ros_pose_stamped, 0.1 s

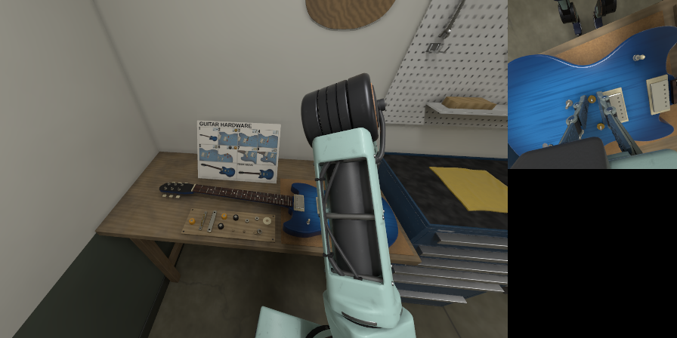R 498 -54 71, 0 0 -100, -6 100 1, 22. Base. Head 15 42. Camera 1 157 688, 72 19 -67, 26 -97 0
pose: {position: {x: 0.4981, y: -0.0542, z: 0.0708}, orientation: {x: 0.031, y: -1.000, z: -0.003, w: 0.002}}
gripper: {position: 0.0221}
base: {forward: 0.0000, left: 0.0000, turn_left: 0.000}
head: {pan: 0.262, tilt: 0.733}

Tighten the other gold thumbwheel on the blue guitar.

pose: {position: {x: 0.4984, y: -0.0552, z: 0.0718}, orientation: {x: 0.166, y: -0.986, z: -0.002, w: 0.002}}
gripper: {position: 0.0222}
base: {forward: -0.0002, left: -0.0001, turn_left: 0.000}
